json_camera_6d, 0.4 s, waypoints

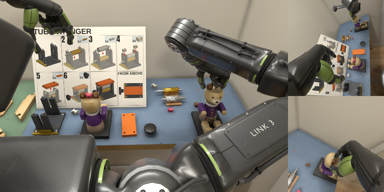R 208 -36 658, 7 65 75, 100 -8 -3, 14, tips 15 26 124, 15 68 125, 6 43 74, -10 40 66, -21 39 59. L -224 -130 525, 0 78 63, -80 38 -47, 43, tips 15 -7 124, 15 -86 125, 6 -43 74, -10 -41 65, -21 -39 60. Camera 546, 0 -78 -62
{"right": {"position": [0.208, -0.036, 0.658], "rotation": [-0.038, -0.753, 0.657, 0.997, -0.077, -0.030], "gripper": 0.014, "thumb": [0.015, 0.026, 0.124], "index": [0.015, 0.068, 0.125], "middle": [0.006, 0.043, 0.074], "ring": [-0.010, 0.040, 0.066], "little": [-0.021, 0.039, 0.059]}, "left": {"position": [-0.224, -0.130, 0.525], "rotation": [0.600, 0.500, -0.625, -0.800, 0.376, -0.468], "gripper": 0.043, "thumb": [0.015, -0.007, 0.124], "index": [0.015, -0.086, 0.125], "middle": [0.006, -0.043, 0.074], "ring": [-0.010, -0.041, 0.065], "little": [-0.021, -0.039, 0.060]}}

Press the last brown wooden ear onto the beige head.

{"right": {"position": [0.208, -0.048, 0.648], "rotation": [-0.048, -0.749, 0.661, 0.997, -0.081, -0.019], "gripper": 0.016, "thumb": [0.015, 0.026, 0.124], "index": [0.016, 0.068, 0.125], "middle": [0.006, 0.044, 0.074], "ring": [-0.010, 0.040, 0.066], "little": [-0.021, 0.040, 0.059]}, "left": {"position": [-0.224, -0.130, 0.524], "rotation": [0.595, 0.504, -0.626, -0.804, 0.371, -0.465], "gripper": 0.044, "thumb": [0.015, -0.007, 0.124], "index": [0.015, -0.087, 0.125], "middle": [0.006, -0.044, 0.074], "ring": [-0.010, -0.041, 0.065], "little": [-0.021, -0.039, 0.059]}}
